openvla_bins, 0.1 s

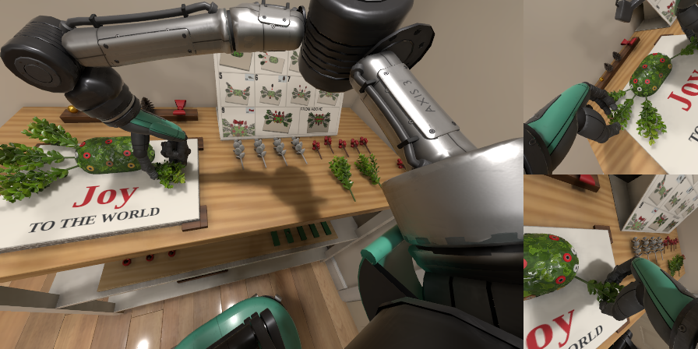R -208 -14 379, -11 85 52, 55 -39 74, 30, tips 15 20 124, 23 63 126, 6 67 125, -10 43 56, -22 42 51. L -465 -51 274, -12 57 81, -21 78 -58, 22, tips 15 -28 124, 24 -65 126, 6 -65 125, -10 -40 66, -22 -39 60. Base. Head -30 36. Camera 1162, 14 -63 -76

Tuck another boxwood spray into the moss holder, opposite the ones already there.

127 127 129 128 128 128 40 128 128 128 128 128 128 128 128 128 128 128 128 128 128 128 128 128 128 128 128 128 60 128 128 128 128 128 128 128 128 128 128 128 128 128 128 128 128 128 128 128 128
